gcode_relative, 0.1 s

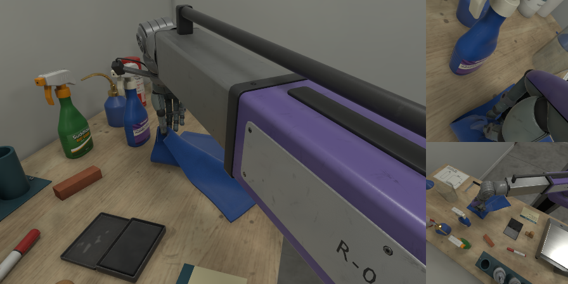R 585 -540 89, -8 22 -97, 35 -91 -24, 0, tips 16 37 123, 22 53 121, 4 51 123, -13 48 120, -28 50 106. Camera 278 4 405, 27 -82 -50, -95 -31 -1

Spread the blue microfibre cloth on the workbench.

G91 G1 X-0.3 Y-16.3 Z-2.7 A1.4 B0.6 C2.5 S0.0
